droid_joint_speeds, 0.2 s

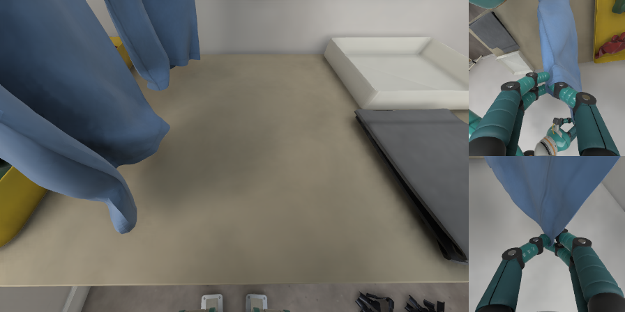R joints 124 24 -74 58 83 -62 -26, 616 155 506, 67 40 -62, -23 91 34, 0, tips 0 -4 146, 12 5 148, -12 2 146. L joints 141 94 -74 130 -53 80 142, 288 157 503, 42 -33 -84, 42 90 -14, 0, tips 0 8 145, 12 -4 145, -12 -3 146. Torso joints 483. Base. Head 0 54. Camera 181 0 249, 58 0 -81, 0 -100 0

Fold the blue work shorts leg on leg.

[0.14, -0.30, 0.07, -0.39, -0.09, 0.12, -0.03, 1.00, 0.000, 0.000, 0.000, 0.000, 0.000, 0.000, 0.000, 0.000, 0.000, 0.00, 0.35, 0.11, -0.17, 0.08, 0.22, -0.31, 1.00, 0.000, 0.000, 0.000, 0.000, 0.000, 0.000, 0.000, 0.000, 0.000, -0.001, 0.000, 0.000, 0.00, 0.00, 0.00]
